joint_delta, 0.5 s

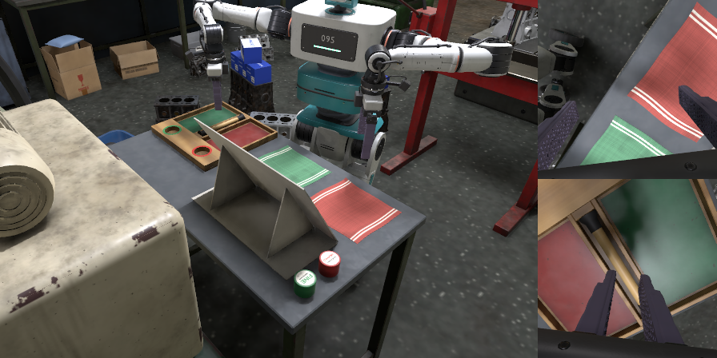R joints 119 78 -116 127 97 -88 -77, 341 -328 108, 0 0 -100, -82 -58 0, 29. L joints 116 60 -106 125 104 -88 0, 361 243 148, 0 0 -100, 89 45 0, 128. Torso joints 375. Base. Camera 1425 577 816, -68 -43 -60, -54 84 0

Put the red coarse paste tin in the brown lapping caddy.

R503513520494511475699503
